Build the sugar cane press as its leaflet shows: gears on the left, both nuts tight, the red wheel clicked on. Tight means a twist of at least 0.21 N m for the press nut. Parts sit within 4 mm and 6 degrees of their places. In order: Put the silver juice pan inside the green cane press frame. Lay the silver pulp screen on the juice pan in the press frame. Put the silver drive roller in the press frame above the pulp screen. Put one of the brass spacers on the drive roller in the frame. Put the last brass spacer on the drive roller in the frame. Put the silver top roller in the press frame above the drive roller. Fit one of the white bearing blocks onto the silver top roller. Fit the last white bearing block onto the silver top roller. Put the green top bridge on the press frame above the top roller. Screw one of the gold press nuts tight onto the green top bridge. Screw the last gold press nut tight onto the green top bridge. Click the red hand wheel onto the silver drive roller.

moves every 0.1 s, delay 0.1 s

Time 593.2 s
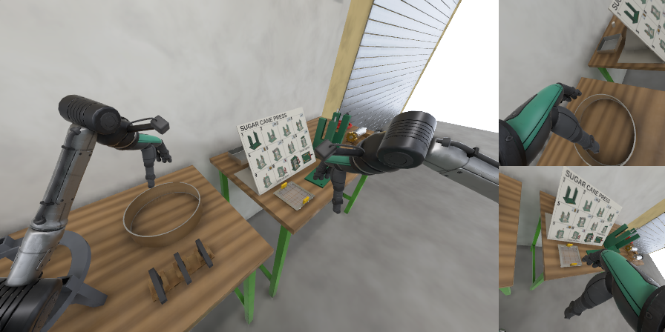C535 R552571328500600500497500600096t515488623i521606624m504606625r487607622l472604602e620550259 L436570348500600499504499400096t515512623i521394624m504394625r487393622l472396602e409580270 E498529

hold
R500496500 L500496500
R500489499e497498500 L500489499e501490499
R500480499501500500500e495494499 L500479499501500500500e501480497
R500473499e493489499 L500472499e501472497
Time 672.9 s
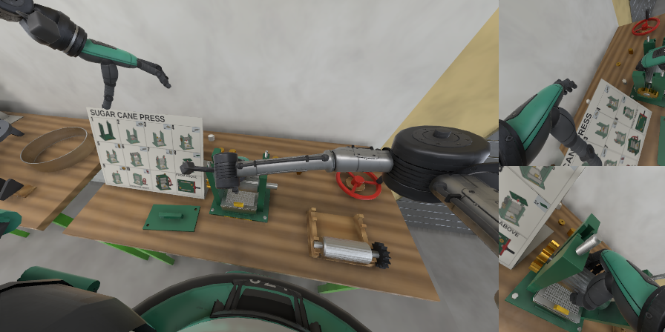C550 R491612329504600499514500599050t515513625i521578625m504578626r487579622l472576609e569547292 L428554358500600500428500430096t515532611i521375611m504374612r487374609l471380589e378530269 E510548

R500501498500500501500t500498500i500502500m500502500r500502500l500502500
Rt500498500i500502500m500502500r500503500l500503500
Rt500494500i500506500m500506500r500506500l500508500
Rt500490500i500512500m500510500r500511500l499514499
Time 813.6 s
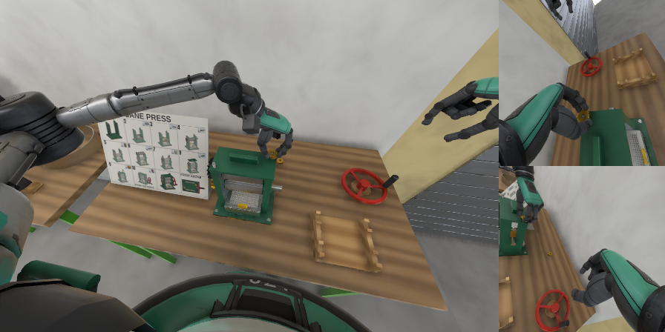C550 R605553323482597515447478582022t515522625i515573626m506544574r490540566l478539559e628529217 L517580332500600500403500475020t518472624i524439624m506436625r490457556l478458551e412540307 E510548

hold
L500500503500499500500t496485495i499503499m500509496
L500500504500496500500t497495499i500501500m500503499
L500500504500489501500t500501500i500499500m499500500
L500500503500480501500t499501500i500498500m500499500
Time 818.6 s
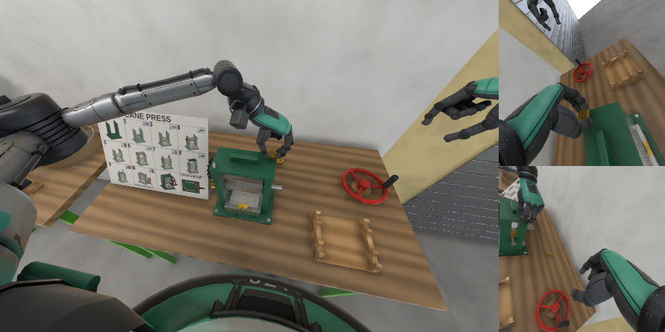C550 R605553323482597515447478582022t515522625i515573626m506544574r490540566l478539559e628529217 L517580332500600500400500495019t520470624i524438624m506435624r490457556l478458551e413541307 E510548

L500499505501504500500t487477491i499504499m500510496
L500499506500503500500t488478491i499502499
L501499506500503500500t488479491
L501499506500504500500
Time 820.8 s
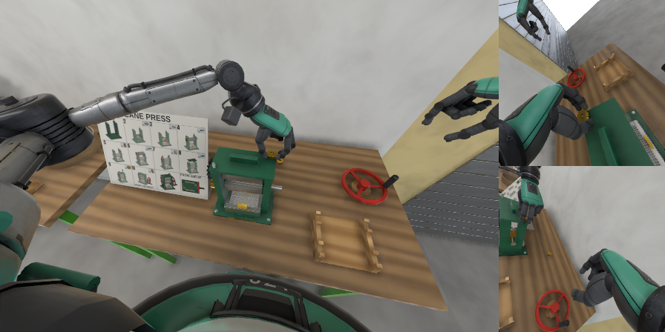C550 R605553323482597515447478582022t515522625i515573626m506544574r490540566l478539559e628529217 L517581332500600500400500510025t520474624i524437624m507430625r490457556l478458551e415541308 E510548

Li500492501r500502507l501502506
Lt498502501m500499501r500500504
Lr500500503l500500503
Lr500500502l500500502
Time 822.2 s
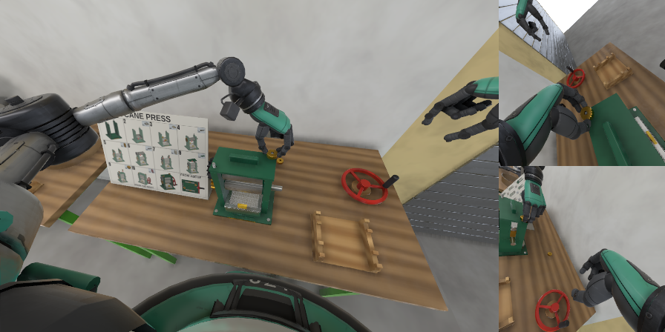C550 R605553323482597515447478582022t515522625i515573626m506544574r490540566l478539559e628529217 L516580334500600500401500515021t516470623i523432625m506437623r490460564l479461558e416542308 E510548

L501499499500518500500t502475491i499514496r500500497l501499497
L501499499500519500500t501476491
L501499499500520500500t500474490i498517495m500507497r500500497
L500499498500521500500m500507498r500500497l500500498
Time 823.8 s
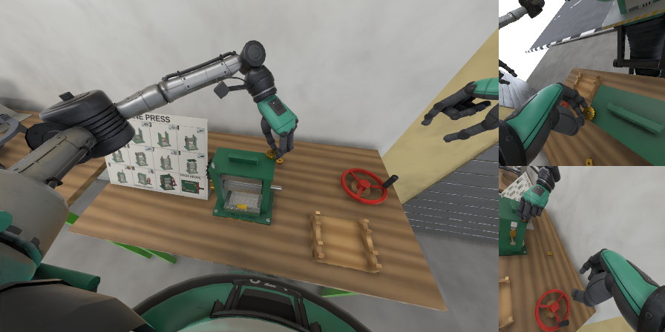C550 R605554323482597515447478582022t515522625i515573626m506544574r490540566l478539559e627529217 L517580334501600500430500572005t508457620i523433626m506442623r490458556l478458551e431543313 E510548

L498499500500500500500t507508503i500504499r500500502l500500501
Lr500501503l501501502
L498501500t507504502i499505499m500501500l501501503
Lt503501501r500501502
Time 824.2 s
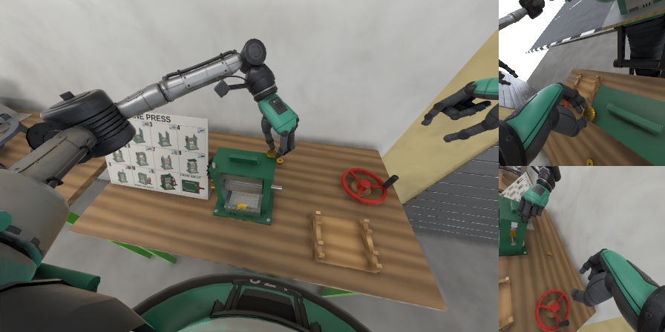C550 R605554323482597515447478582022t515522625i515573626m506544574r490540566l478539559e628529217 L518579334501600500431501572012t512463622i524435626m507438625r490458558l478459552e432543314 E510548

Lt501500501
Li500503500
L500500500500500500500t503500500i500503499
hold
Lt503500500i500503499
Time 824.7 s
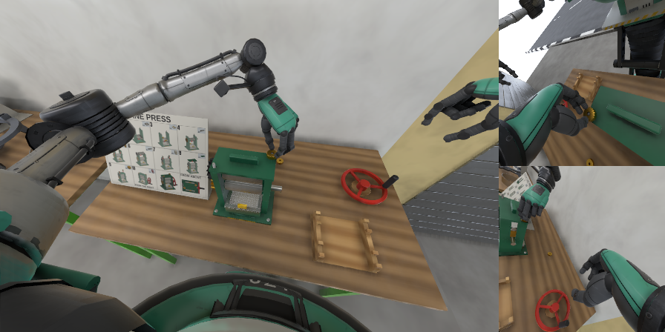C550 R605554323482597515447478582022t515522625i515573626m506544574r490540566l478539559e628529217 L518579334501600500431501572011t512464623i524436626m506439624r490459560l479460554e432543314 E510548

hold
hold
L500500500
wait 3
Lt501500500i499500500m500499500r500500501l500500501
Lt501506501i500495501m500495501r500500502l500500502
Lt501513501i500489501m500488501r500501505l501502503
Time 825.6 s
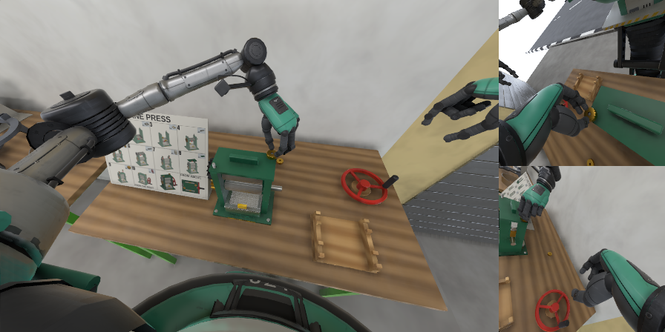C550 R605554323482597515447478582022t515522625i515573626m506544574r490540566l478539559e628529217 L518578334501600500431501572011t514465623i524438625m506439624r490459560l479460554e432542313 E510548

Lt501516501i501487501m500487501r500501505l500502503
Lt500513500i500490500m500490500r500501504l500501503
Lt500507500l500500502
hold
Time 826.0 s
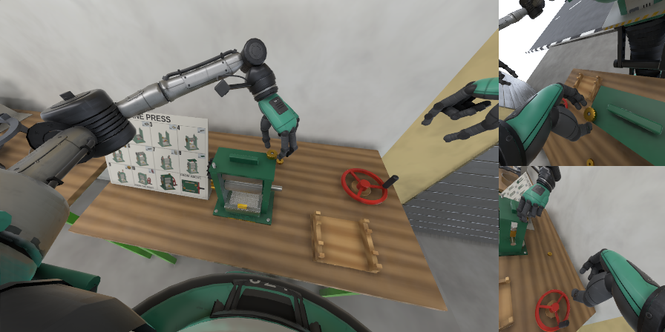C550 R605554323482597515447478582022t515522625i515573626m506544574r490540566l478539559e628529217 L518579334501600500431501572038t515479624i524426626m506426626r490460565l479461558e432543313 E510548

Ll500500501
hold
hold
L496505499499488502500
L493509498499475503500
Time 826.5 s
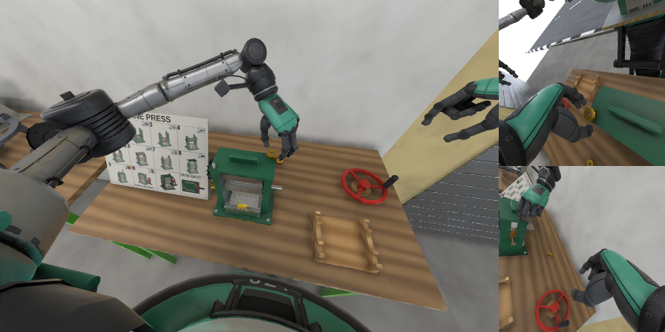C550 R605554323482597515447478582022t515522625i515573626m506544574r490540566l478539559e628529217 L518579334501600500430501571043t515482624i523424626m506425625r490460566l478461559e432543313 E510548

L491510498500460502500
L494506497501450501500e457497485
L496504497501444500500e461491485
L498502497501444500500
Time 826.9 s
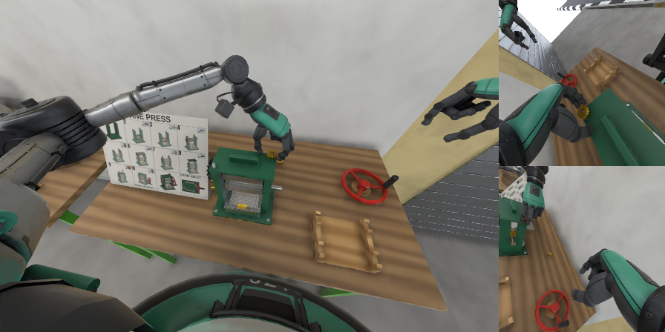C550 R605554323482597515447478582022t515522625i515573626m506544574r490540566l478539559e628529217 L515582333498600500402498521043t515482624i523424626m506425625r490460566l478461559e419543309 E510548

L499502498501446499500e482495491
L500502499501448500500e494506496
L500502500501449500500
L501502499501451500500t504500500
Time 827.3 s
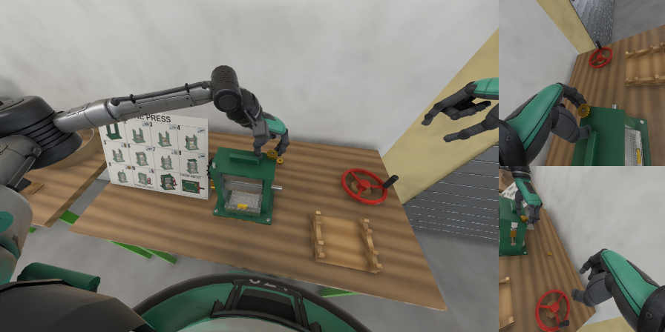C550 R605554323482597515447478582022t515522625i515573626m506544574r490540566l478539559e628529217 L514582334498600500414498449042t510481624i523424626m506425625r490460566l478461559e411541306 E510548

L502501497501464500500t509502501
L502501495501482500500t511505501
Lt507504501
Lt504503501
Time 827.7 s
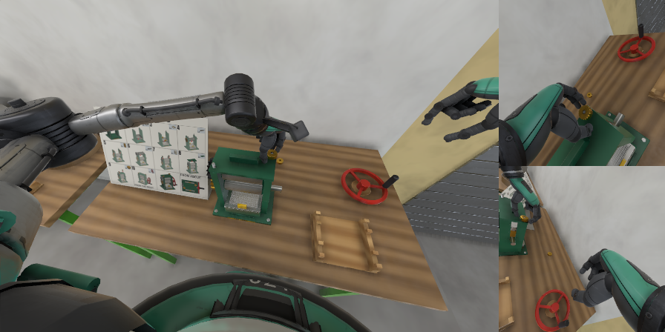C550 R605554323482597515447478582022t515522625i515573626m506544574r490540566l478539559e628529217 L515582333499600499442499419041t516481624i523424626m506425625r490460566l478461559e415543308 E510548

hold
L500501501t501502501
L503499501500500500500t499502500
L505497500t498502500
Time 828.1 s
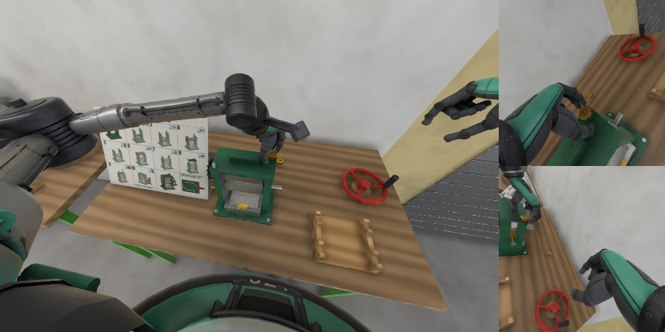C550 R605554323482597515447478582022t515522625i515573626m506544574r490540566l478539559e628529217 L515582333499600499442499419043t519482625i523424626m506425625r490460566l478461559e416543308 E510548

L504497500501501499500t498500500
Lt497499500
hold
hold
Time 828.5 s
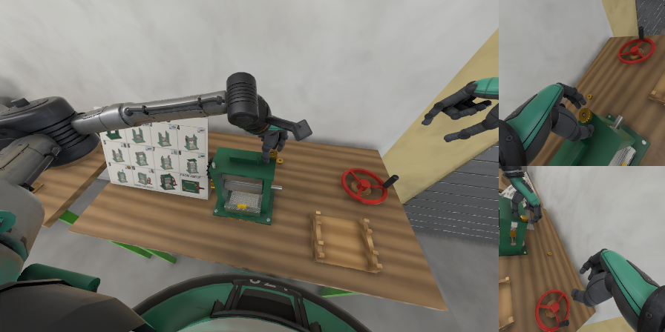C550 R605554323482597515447478582022t515522625i515573626m506544574r490540566l478539559e628529217 L516581333500600500441500419044t516483625i523424626m506425625r490460566l478461559e416543308 E510548

Lt499498500i500501500m500501500
L500499499t500492500i500507500m500507500
L500499499500502500500t500487500i500512500m500512500
L500499499500504500500t500488500i500512500m500512500
L500500500500508500500t500492498i500504499m500503499
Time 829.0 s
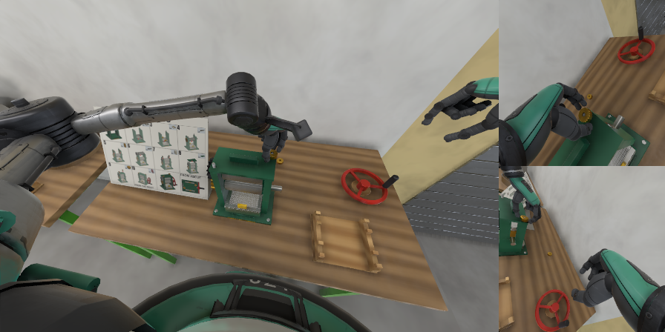C550 R605554323482597515447478582022t515522625i515573626m506544574r490540566l478539559e628529217 L516581333500600500440500420031t515476625i524430626m506431625r490460566l478461559e416543308 E510548

L500500500500512500500t501483495i499505498m500505497r500499498l501499498
L500500500500516500500t502473490i498510496m499509495r500500497
L501499500500517500500t502473490i498512496m499510495l501499497
L501499500500517500500i499513496m499510496r500500497
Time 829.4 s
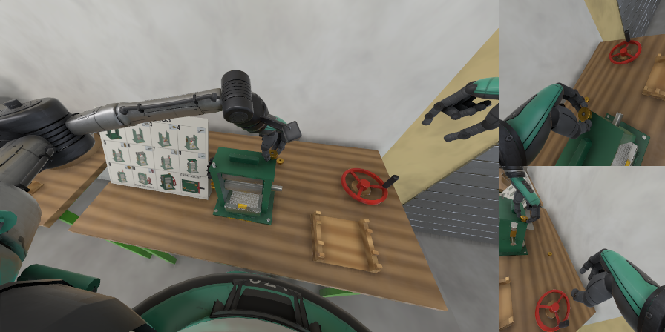C550 R605554323482597515447478582022t515522625i515573626m506544574r490540566l478539559e628529217 L516581333499600500429500430023t516472624i523434625m506435624r490459564l479460558e414543307 E510548

L501499500500518500500t501472489i499515495m500512495r500500497l500500498
L501499500500518499500l500500498
L501499500500518499500t498473490r500500497l500500498e498496499
L501499499500517500500m501510496l500499498
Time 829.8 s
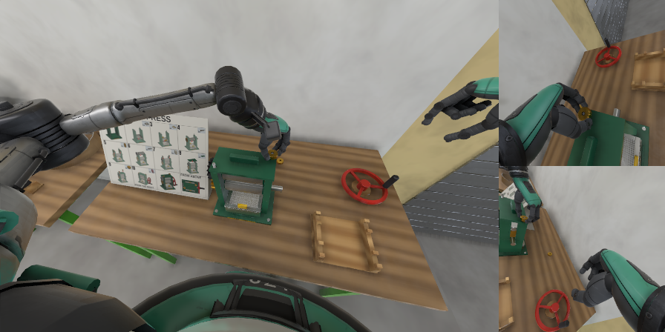C550 R605554323482597515447478582022t515522625i515573626m506544574r490540566l478539559e628529217 L516581333499600500414500449020t520471624i524434625m505437624r490460561l479460555e412543306 E510548

L501498499500515500500t495473489r500499497l500499498
L502498498500510500500
Lt492473489l500499498
Lt491473490m500508497r499499498
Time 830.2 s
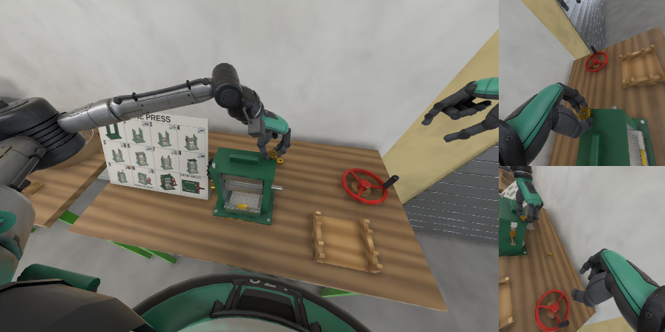C550 R605554323482597515447478582022t515522625i515573626m506544574r490540566l478539559e628529216 L516581333499600500406499466020t522471624i524434625m505438624r491459558l479459553e412542306 E510548

L500499499500500500500
Lt490473490r499499499l500500499
hold
Lt489473489r500498499
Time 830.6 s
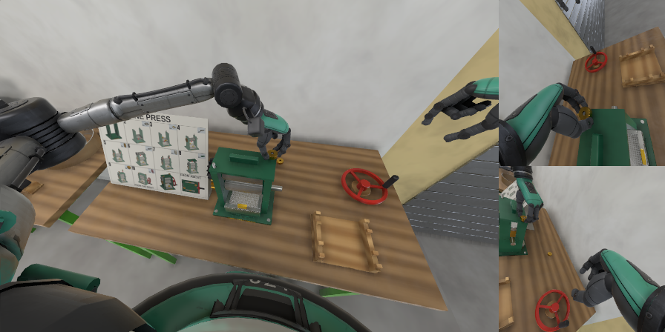C550 R605554323482597515447478582022t515522625i515573626m506544574r490540566l478539559e628529217 L516581333499600501406499466020t521470624i524434625m505437624r490458556l478458551e412542306 E510548

hold
Lt492474490i498514496
Lt495488496i499507498m501504498r500501500
Lt501500500i500501500m500501500
Lt501501500i500499500m500499500
Lt500501500i500499500m500498500
Lt499501500i500498500m500497500
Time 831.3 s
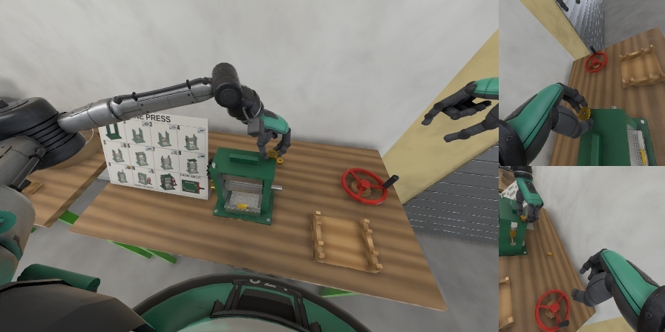C550 R605554323482597515447478582022t515522625i515573626m506544574r490540566l478539559e628529217 L516581333499600501406499466024t521473625i524432625m505436624r490458556l478458551e412542306 E510548

Lt499503500i500497500m500497500
Lt497510500i500491500m500490500r500501504l500501501
Lt496509500i500493500m501489501l501502505
Lt496506500i500496500m501493501r500501508l500501504
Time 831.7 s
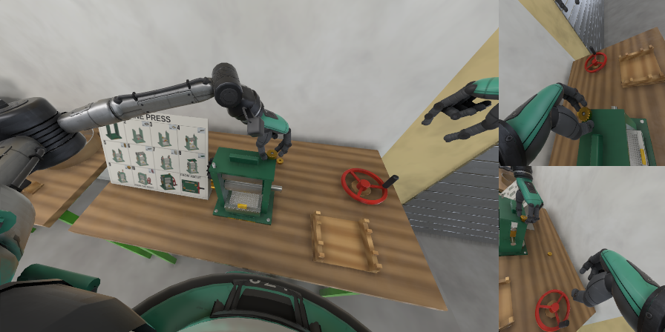C550 R605554323482597515447478582022t515522625i515573626m506544574r490540566l478539559e628529217 L516581333499600501406499467036t520478625i524426625m505429625r490459558l478459551e412542306 E510548

Lt497502500l500500505
Lt498500500l500501504
Lm501500500r500500502l501501504
Lr500500502
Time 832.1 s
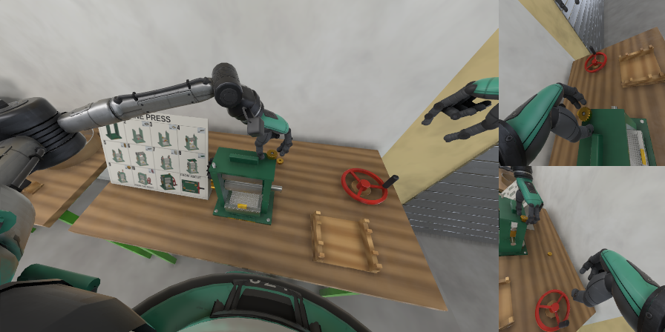C550 R605554323482597515447478582022t515522625i515573626m506544574r490540566l478539559e628529217 L516581333499600500406499467043t516482625i524424625m506425625r490459564l478461558e412542306 E510548

L500499500
L499491500
L497480501
L490475503500499500500
L480477505500497500500
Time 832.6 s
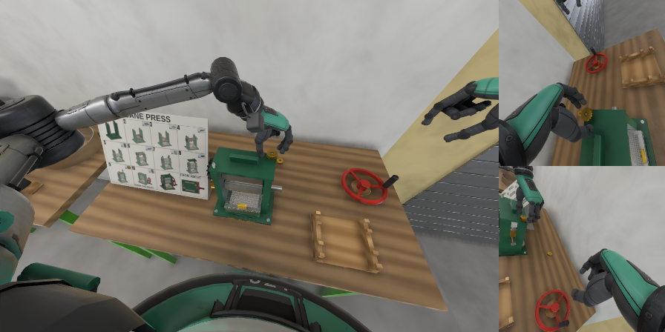C550 R605554323482597515447478582022t515522625i515573626m506544574r490540566l478539559e628529217 L516578333499600501406499467043t516482625i524424625m507424625r490459566l479461559e412541306 E510548

L466481509500495500500
L453485513500494500500
L444487515500493499500
L440488516499492499500
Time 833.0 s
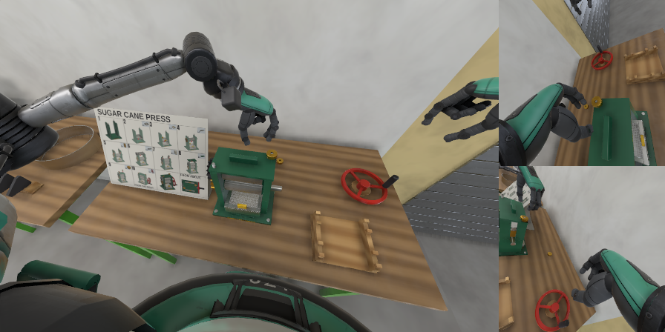C550 R605554323482597515447478582022t515522625i515573626m506544574r490540566l478539559e628529217 L503570337499600501408500461043t516482625i524424625m507424625r490459566l479461559e402538301 E510548

L438487517499492500500e466489466
L438486517500492500500
L439486518500492500500
L439487518499491499500
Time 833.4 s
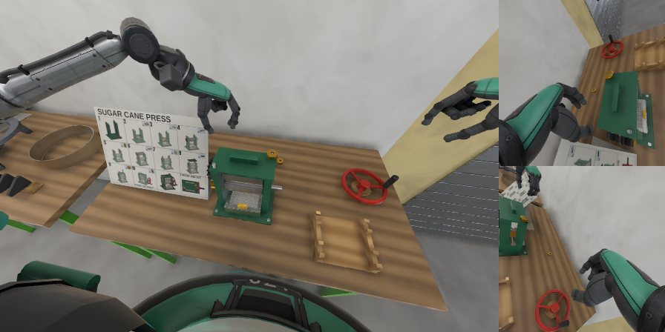C550 R605554323482597515447478582022t515522625i515573626m506544574r490540566l478539559e628529217 L479564344501600501413501451043t516482625i524424625m507424625r490459566l479461559e388534287 E510548

L438487518500491500500
L437486517500492500500
L438486517500492500500
L440487517500492499500
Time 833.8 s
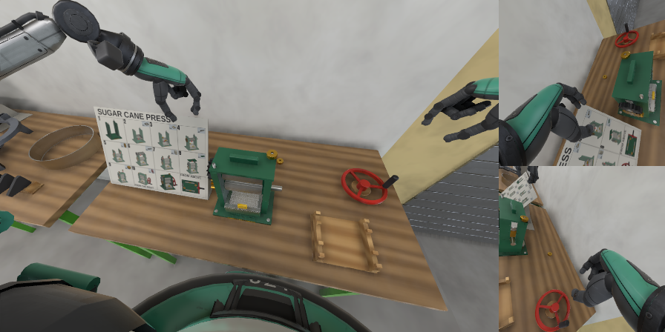C550 R605554323482597515447478582022t515522625i515573626m506544574r490540566l478539559e628529217 L453559351502600501419502441043t516482625i524424625m507424625r490459566l479461559e381532275 E510548

L447488515500493500500
L458491512500494500500
L473494508
L488497504
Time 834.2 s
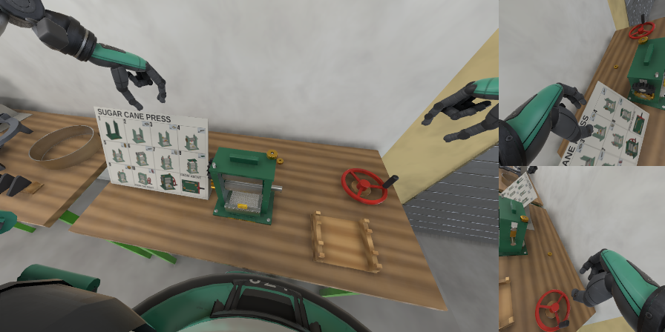C550 R605554323482597515447478582022t515522625i515573626m506544574r490540566l478539559e628529217 L432554357503600501426503433043t516482625i524424625m507424625r490459566l479461559e378530269 E510548

hold
hold
hold
Rt500498500i500502500m500500501
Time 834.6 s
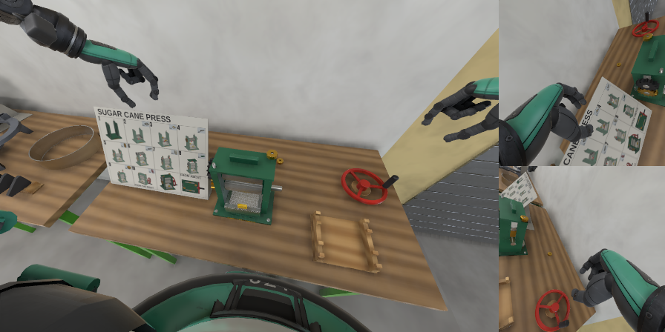C550 R605554323482597515447478582022t515522625i515573626m506544574r490540566l478539559e628529217 L429554358503600501426503432043t516482625i524424625m507424625r490459566l479461559e378530269 E510548

Rt500491501i501510501m499499512
Rt500479501i504522501m498514535
Rt501473500i505525500m499544548
Rt501476498i504521498m499557538 L500500500500499500500
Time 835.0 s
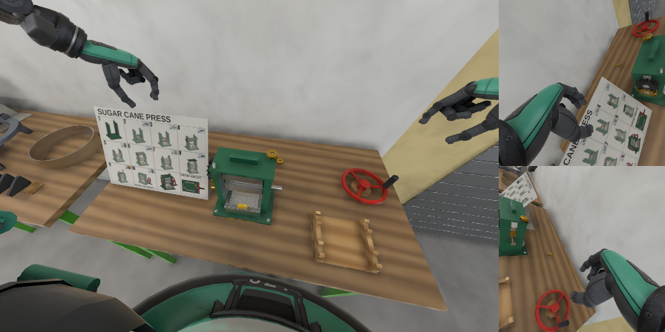C550 R605554323482597515447478582035t515513626i516583627m506543588r490540566l478539559e628529217 L429554358502600501426503433043t516482625i524424625m507424625r490459566l479461559e378530269 E510548

Rt500485497i505513497m502546517
Rt500493498m502527502
Ri503503499m501512499
Rm500506500
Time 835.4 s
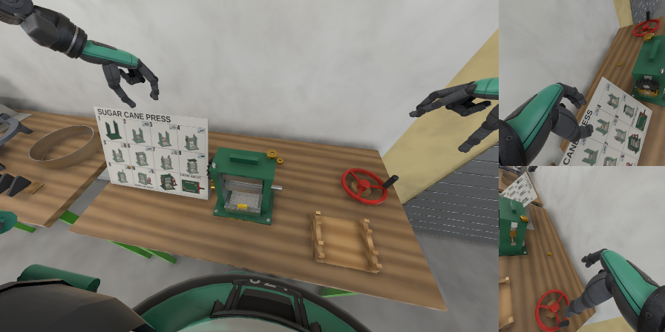C550 R605554323482597515447478582096t515489623i522603625m506600626r490540566l478539559e628529217 L429554358502600501427503432043t516482625i524424625m507424625r490459566l479461559e378530269 E510548

Ri501500500m500499500
R494505504t500505501i500495500m500492500
R486513510499499499500t500511501i500489500m500488500
R474524518498499498500t500512501m500488500
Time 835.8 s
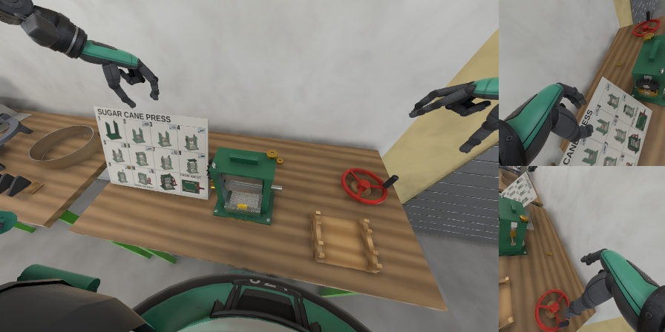C550 R604554324482597515447478582096t515489623i524601626m506603625r490540566l478539559e628530217 L429554358502600501427503432043t516482625i524424625m507424625r490459566l479461559e378530269 E510548

R466532524498498497500t500513500m500488500
R460537528498498497500t500512500i500494499m500488500
R458537529498498497500t500513500i500489500m500488500
R457537529498499497500t500506500i500488500m500495500
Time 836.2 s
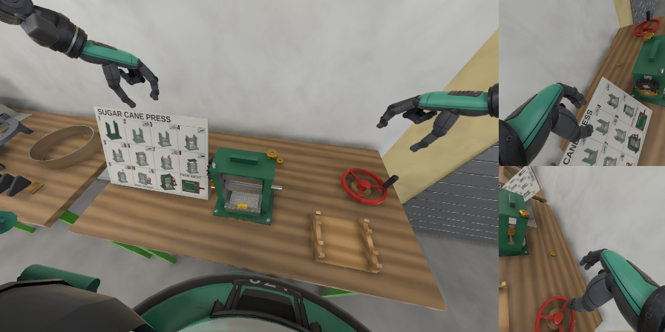C550 R592566333485598511444482581070t515505624i523591625m506588625r490540566l478539559e628538228 L429554358502600501427503432043t516482625i524424625m507424625r490459566l479461559e378530269 E510548

R457538529499499496500t500504500i500495500m500496500
R458539529499498496500t499500500m500499500
R458538529498498497500t500505500i500499500m500496500r500500499l501500499e481520540
R458538529498498497500t500501500m500499500r499500500l501500500
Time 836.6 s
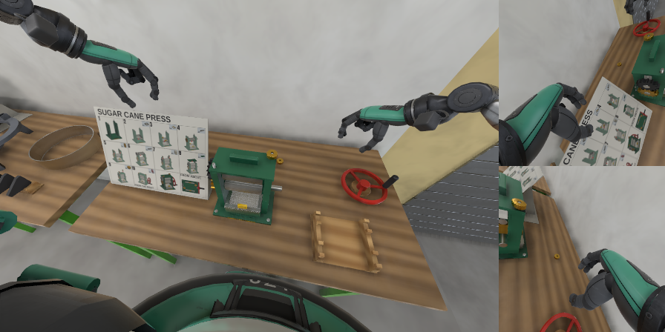C550 R576582345489599508442487580055t515512624i523581625m506581625r490540566l478539559e623548244 L429554358502600501427503432043t516482625i524424625m507424625r490459566l479461559e378530269 E510548

R458538530499499496500t500503500m500498500
R458539529499498496500t500507499i500495499m500497499r500500499l500500499
R458538529499498496500t500501500i500499500m500501500r500500501l500500501
R459538529499498496500t500499500m500501500
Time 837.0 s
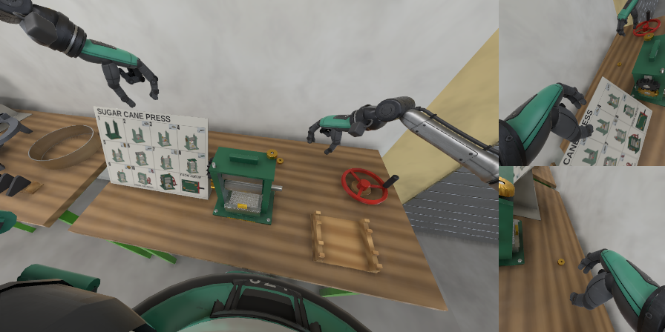C550 R559597357493600504439493579049t515515624i523579625m506578625r490540566l479539559e612556260 L429553358502600501427503432043t516482625i524424625m507424625r490459566l479461559e378530269 E510548

R459538529499499496500r500500501
R461537528499499497500
R465534525499499497500
R474529519499499498500
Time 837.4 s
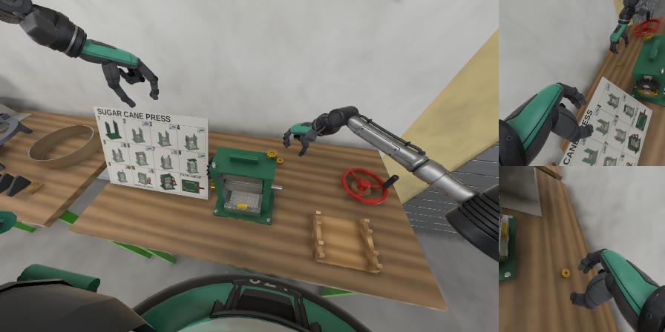C550 R543613368497600501437498578049t515515624i523579625m506579625r490540566l479539560e596562275 L429553358502600501427503432043t516482625i524424625m507424625r490459566l479461559e378530269 E510548

R485526511500499498500
R494519505 L501499499
hold
hold
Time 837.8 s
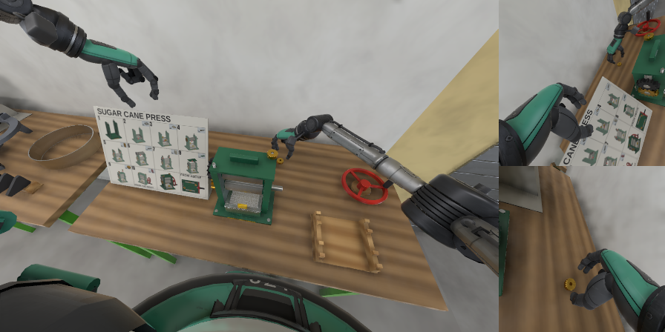C550 R535623374500600499436501577050t515515624i523579625m506579625r490540566l479539560e584564280 L429554358502600501427503432043t516482625i524424625m507424625r490459566l479461559e378530269 E510548

hold
hold
R501509500
R501518500e495503500
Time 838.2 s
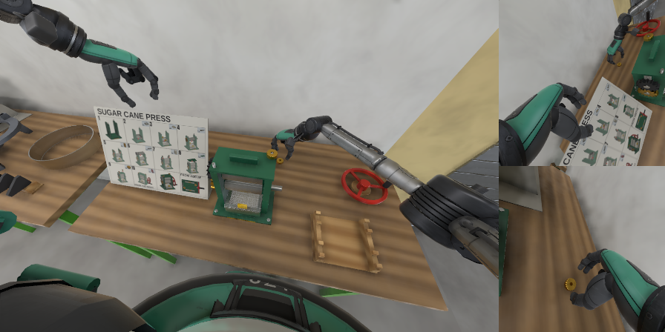C550 R535624374500600500436500577050t515515624i523579625m506579625r490540566l479539560e584565280 L429553358502600501427503432043t516482625i524424625m507424625r490459566l479461559e378530269 E510548

R500525499
R501523500
R500520499
R500513500
